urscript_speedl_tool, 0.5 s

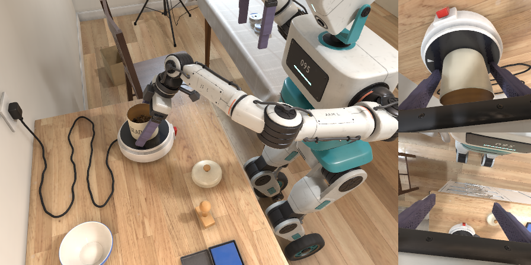R 148 452 781, 0 100 0, 29 0 -96, 128. L -183 704 646, -50 86 -6, 12 0 -99, 111. Camera 1689, 0 75 66, 100 0 0

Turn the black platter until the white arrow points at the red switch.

speedl(in_tool([0.000, 0.000, 0.000, 0.00, 0.00, 0.00]), a=5) # right
rq_move(0) # right
speedl(in_tool([0.000, -0.007, -0.002, 0.31, 0.01, 0.52]), a=5) # left
rq_move(34) # left
